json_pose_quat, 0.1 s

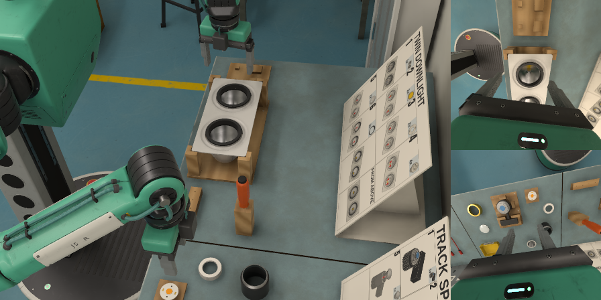R 501 -472 1033, 0 1 -100, 0 100 1, 50. L 478 108 970, 1 0 -100, 99 -17 1, 100. Base. Camera 738 -957 1868, -18 65 -74, 98 19 -6
{"right": {"position": [0.501, -0.472, 1.033], "rotation": [0.000, 0.000, 1.000, 0.003], "gripper": 0.050}, "left": {"position": [0.478, 0.108, 0.970], "rotation": [0.000, 0.766, 0.643, 0.004], "gripper": 0.100}, "base": [0.000, 0.000, 0.000]}

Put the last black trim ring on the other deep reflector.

{"left": {"position": [0.465, 0.133, 0.999], "rotation": [-0.001, 0.766, 0.643, -0.001]}}
